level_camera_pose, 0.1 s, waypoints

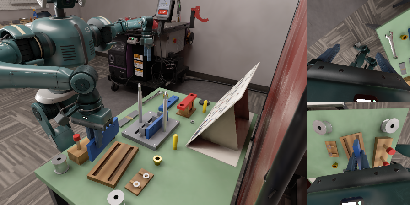R -174 397 456, 0 100 0, -93 0 35, 12. L -38 341 1214, 0 100 0, 22 0 -98, 110. Base. Camera 522, 1 49 87, 100 -1 0
R457599364500600500407500535012 L491585553500600500522500402110 B500500500

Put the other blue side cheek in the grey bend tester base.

R460599370500600500407500536000 L491585553500600500520500402110
